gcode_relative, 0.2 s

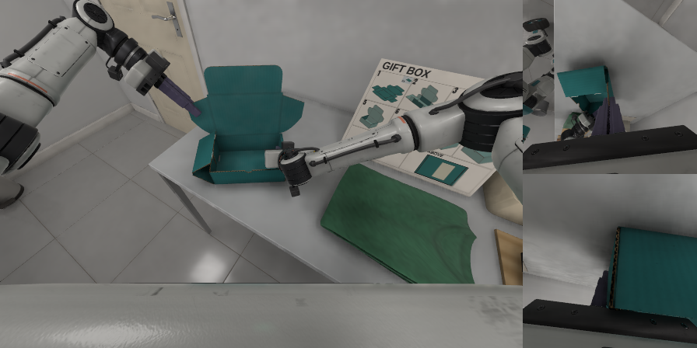R 585 -70 28, 80 3 -60, -4 100 0, 9. L 606 198 175, -3 -62 -79, 100 1 -5, 2. Base. Head 0 54. Camera 140 0 492, 59 0 -81, 0 -100 0

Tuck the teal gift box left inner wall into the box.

T1 G91 G1 X-0.8 Y0.1 Z0.4 A0.0 B0.0 C0.0 S0.0
T2 G91 G1 X-0.4 Y0.0 Z-0.5 A0.0 B0.0 C0.0 S0.0
